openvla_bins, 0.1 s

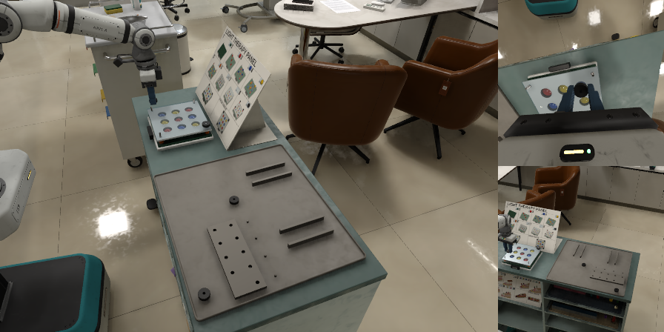R -340 -237 1263, -1 75 66, -24 -64 73, 25. Base. Camera 781, 1 -75 -66

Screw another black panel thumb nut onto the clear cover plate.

124 125 132 129 119 120 0 128 128 128
